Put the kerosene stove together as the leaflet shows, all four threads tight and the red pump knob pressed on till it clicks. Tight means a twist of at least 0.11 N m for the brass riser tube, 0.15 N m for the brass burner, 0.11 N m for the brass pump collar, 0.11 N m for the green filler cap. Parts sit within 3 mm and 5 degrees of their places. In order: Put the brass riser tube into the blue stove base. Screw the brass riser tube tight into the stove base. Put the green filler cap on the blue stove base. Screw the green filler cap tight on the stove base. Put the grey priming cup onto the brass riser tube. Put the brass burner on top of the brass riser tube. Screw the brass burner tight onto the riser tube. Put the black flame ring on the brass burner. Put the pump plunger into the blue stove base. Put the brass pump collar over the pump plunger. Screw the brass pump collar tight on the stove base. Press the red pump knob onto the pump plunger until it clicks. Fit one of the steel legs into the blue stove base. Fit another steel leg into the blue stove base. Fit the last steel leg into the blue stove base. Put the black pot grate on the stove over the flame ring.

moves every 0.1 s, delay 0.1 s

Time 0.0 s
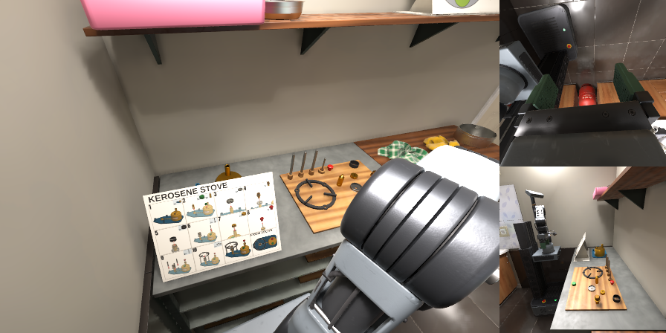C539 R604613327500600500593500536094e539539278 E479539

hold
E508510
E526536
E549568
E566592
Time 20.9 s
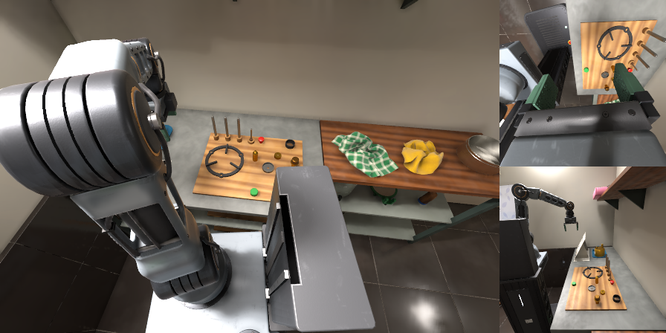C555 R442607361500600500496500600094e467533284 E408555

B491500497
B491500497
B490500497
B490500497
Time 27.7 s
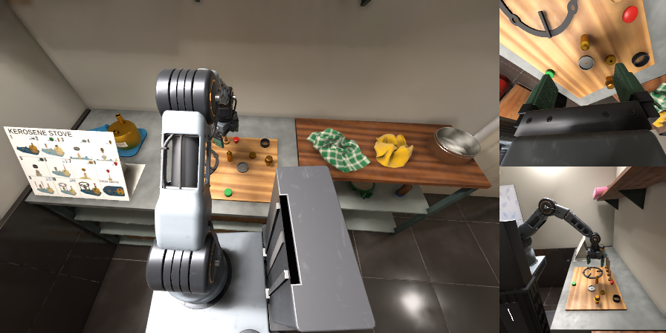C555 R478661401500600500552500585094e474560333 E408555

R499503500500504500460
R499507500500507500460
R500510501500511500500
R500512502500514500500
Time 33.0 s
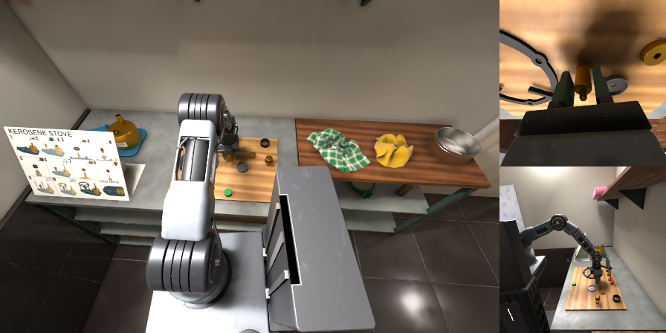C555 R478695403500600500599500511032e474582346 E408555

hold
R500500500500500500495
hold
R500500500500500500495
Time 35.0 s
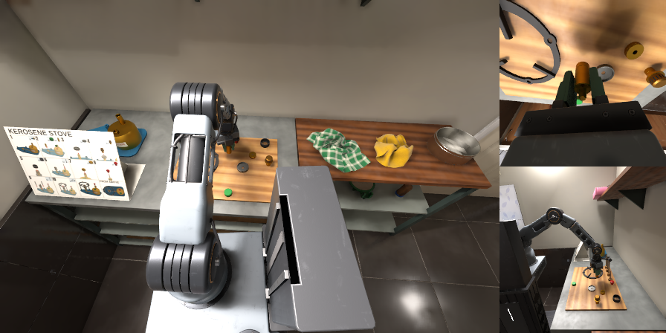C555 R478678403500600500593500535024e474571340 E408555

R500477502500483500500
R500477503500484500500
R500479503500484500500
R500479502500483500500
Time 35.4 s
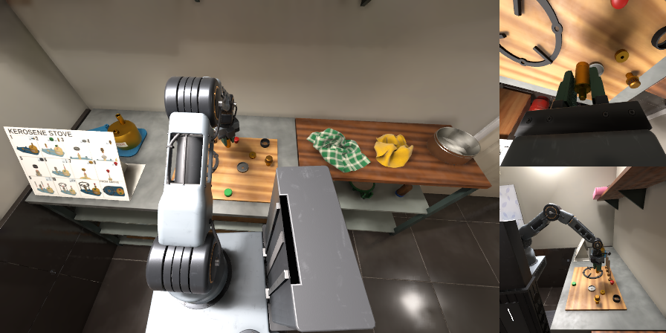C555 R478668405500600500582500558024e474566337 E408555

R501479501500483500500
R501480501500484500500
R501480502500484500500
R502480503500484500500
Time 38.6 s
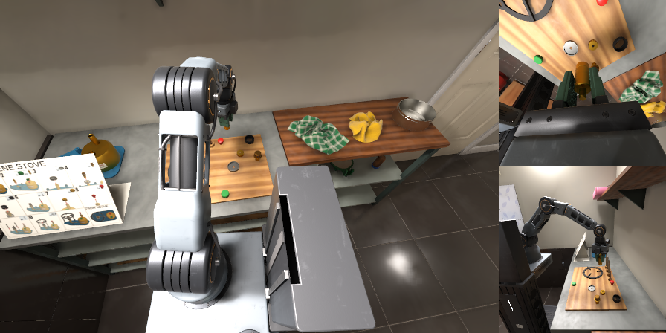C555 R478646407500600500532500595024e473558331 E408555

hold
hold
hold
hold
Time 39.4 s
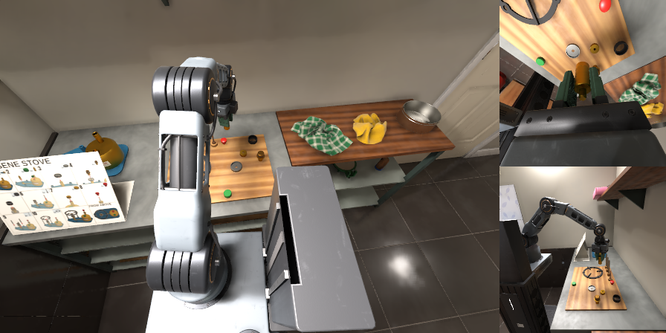C555 R478646407500600500532500595024e473558331 E408555

B500500500
hold
hold
hold
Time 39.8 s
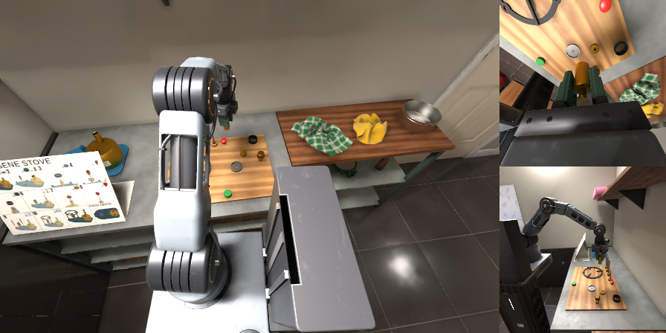C555 R478646407500600500532500595024e474558331 E408555

hold
hold
hold
hold
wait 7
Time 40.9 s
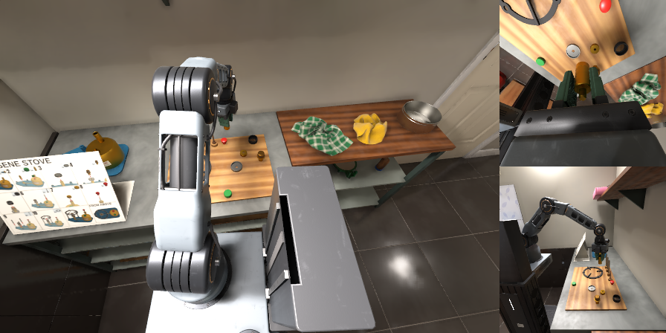C555 R478646407500600500532500595024e473558331 E408555

B501500500
B502500501
B505500502
B508500504
B510500507
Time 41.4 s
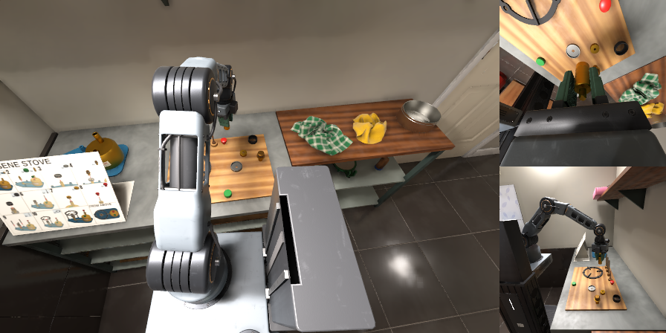C555 R478646407500600500532500595024e473558331 E408555

B511500510
B512500511
B511500513
B509499514
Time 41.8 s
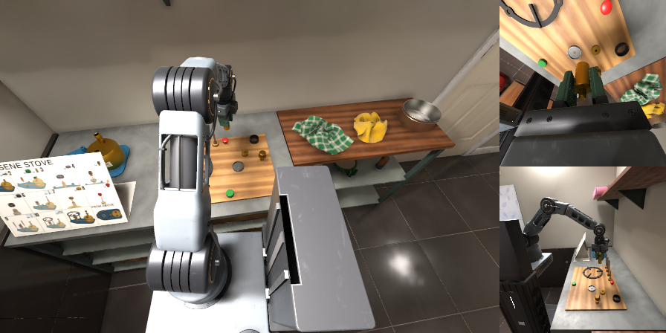C555 R478646407500600500532500595024e473558331 E408555

hold
hold
hold
hold
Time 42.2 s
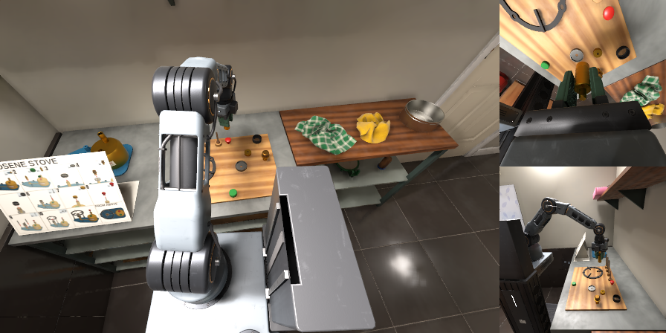C555 R478646407500600500532500595024e473558331 E408555

hold
hold
hold
hold
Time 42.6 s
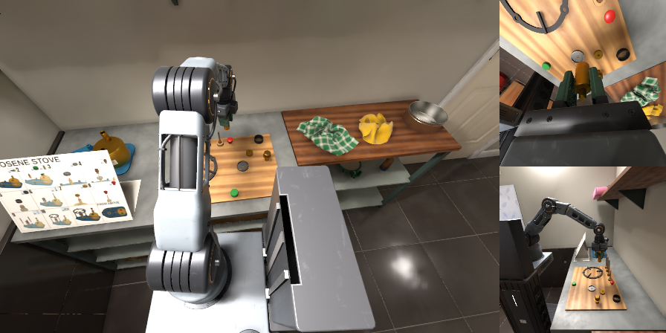C555 R478646407500600500532500595024e473558331 E408555

hold
hold
hold
B500500499
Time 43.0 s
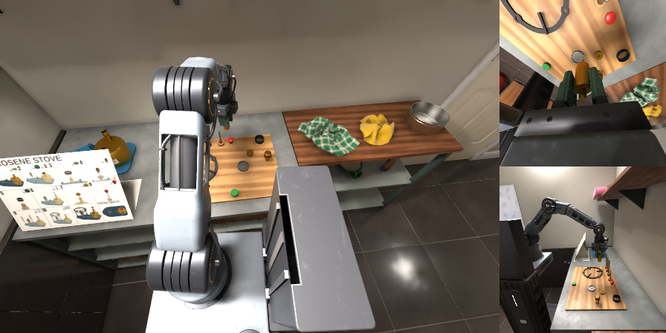C555 R478646407500600500532500595024e473558331 E408555

hold
hold
hold
hold
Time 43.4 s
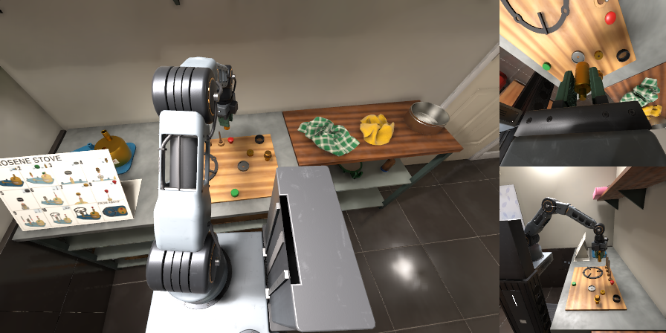C555 R478646407500600500532500595024e473558331 E408555

hold
hold
hold
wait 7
B500500504
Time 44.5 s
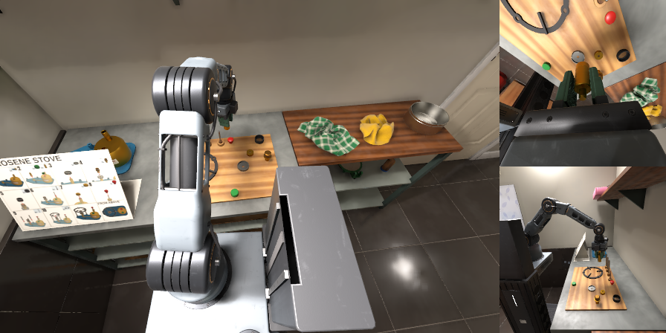C555 R478646407500600500532500595024e473558331 E408555

B500500515
B500500526
B501500529
B504500522
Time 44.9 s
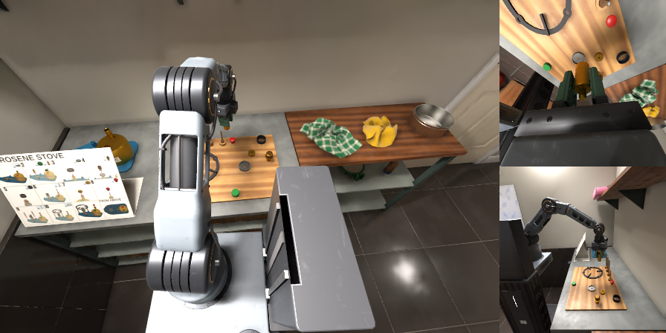C555 R478646407500600500532500595024e473558331 E408555

B510500516
B514500514
B511500518
hold
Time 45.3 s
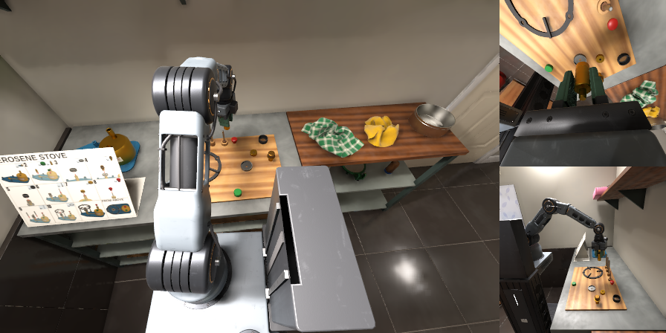C555 R479646407501600500532500595024e474558331 E408555

B503499523
B503499520
B504499518
B504499517
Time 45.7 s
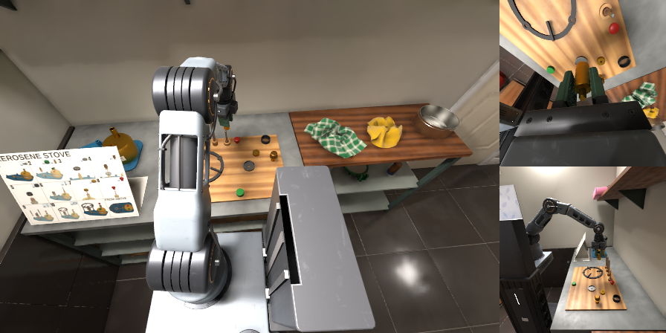C555 R478646407500600500532500595024e474558331 E408555

B504499517
B505499517
B506499517
B507499517
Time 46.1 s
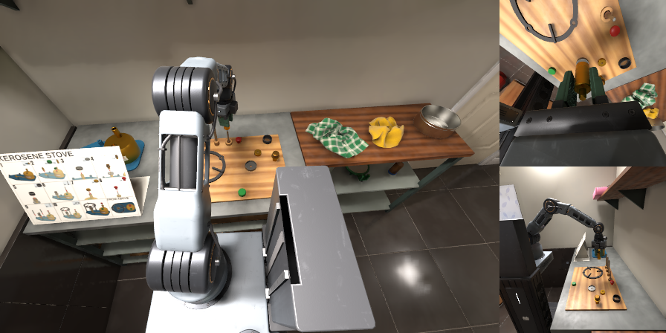C555 R478646407500600500532500595024e473558331 E408555

B508499518
B509499519
B509499521
B510499522
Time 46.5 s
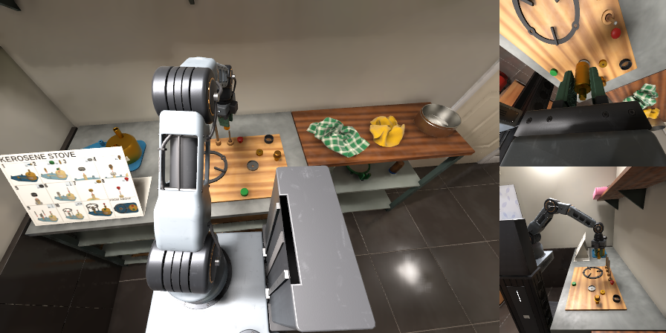C555 R478646407500600500532500595024e474558331 E408555

B511499522
B512499523
B512499526
B512499528
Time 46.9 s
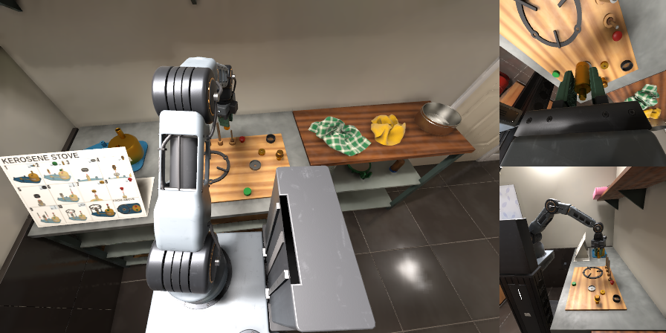C555 R478646407500600500532500595024e474558331 E408555

B512499528
R499499500 B513499528
B513499528
B513499530
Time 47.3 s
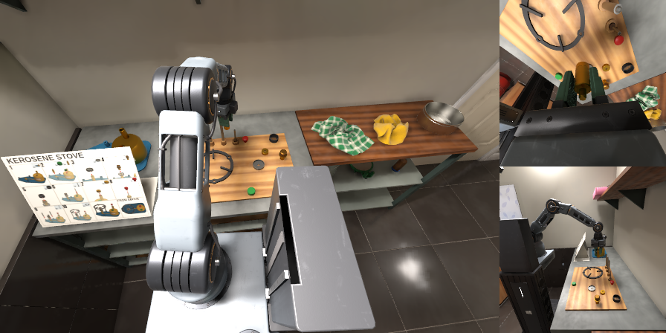C555 R478646407500600500532500595024e473558331 E408555

R500500500 B513498531
B513498531
B512498532
B511498532
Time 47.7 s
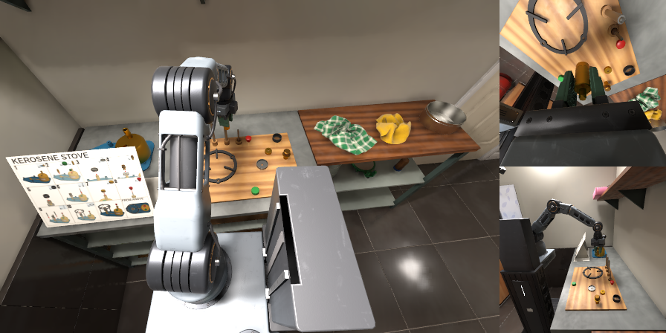C555 R478646407500600500532500595024e473558331 E408555

B511498532
B511498531
B510498530
B509498529
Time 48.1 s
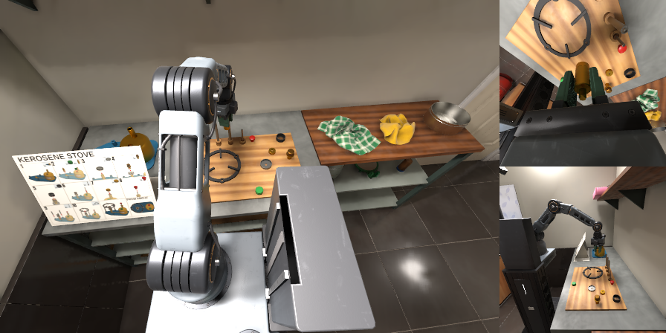C555 R478646407500600500532500595024e474558331 E408555

B508497529
B507497528
B505497527
B504497525
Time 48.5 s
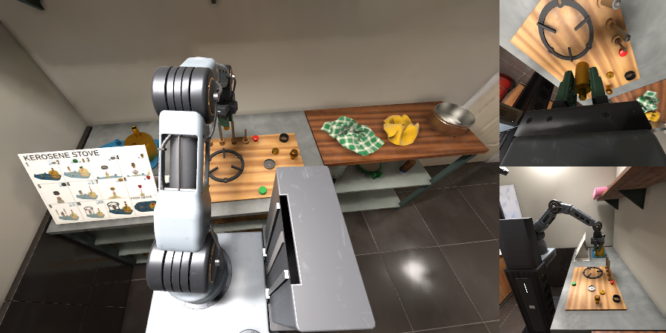C555 R478646407500600500532500595024e474558331 E408555

B503497523
hold
hold
hold
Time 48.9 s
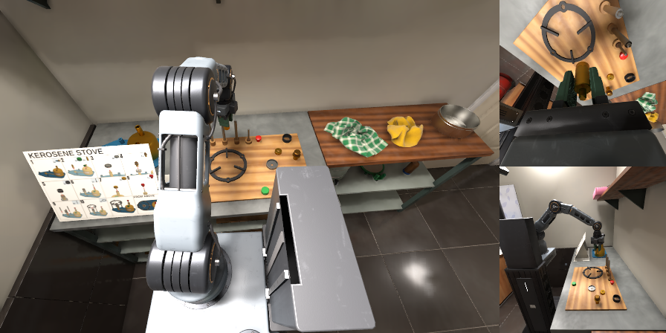C555 R478646407500600500532500595024e473558331 E408555

hold
hold
R501500500
hold
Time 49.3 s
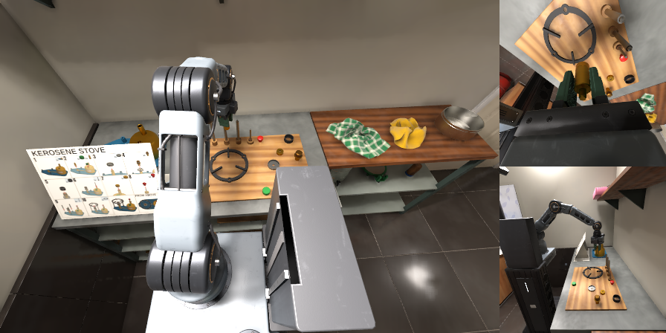C555 R478646407500600500532500595024e473558331 E408555

hold
hold
hold
hold
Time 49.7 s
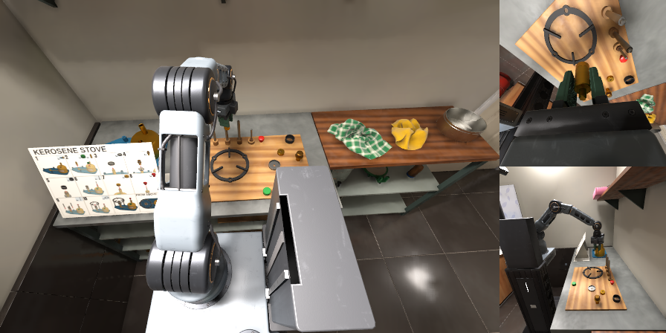C555 R478646407500600500532500595024e473558331 E408555

B500500500
hold
hold
hold
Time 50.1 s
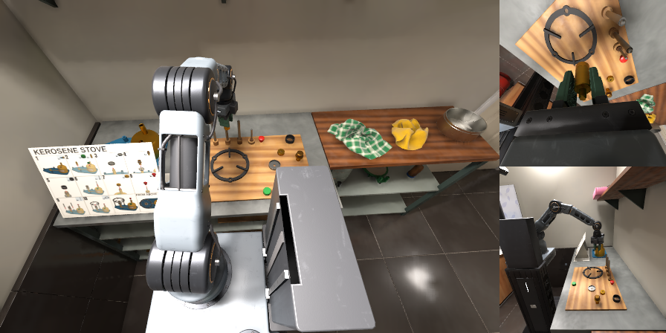C555 R478646407500600500532500595024e474558331 E408555

hold
hold
hold
hold
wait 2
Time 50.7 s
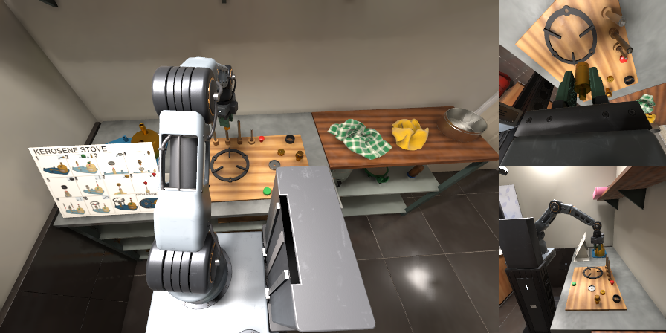C555 R478646407500600500532500595024e473558331 E408555

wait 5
E501500
E510500
E526502
E548504
E571506
